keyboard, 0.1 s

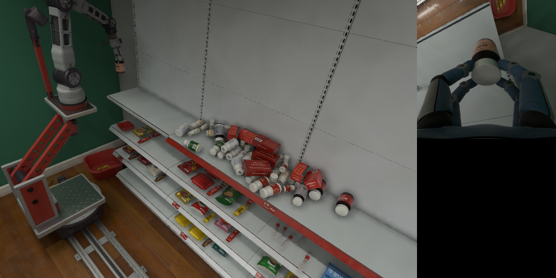R -617 647 1960, 17 98 12, -45 -3 89, 38, tips 19 -27 146, 18 27 146, -18 24 146, -18 -25 146. Base. Camera 952, 5 56 83, 100 -9 0

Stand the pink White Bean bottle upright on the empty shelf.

> f1 x15
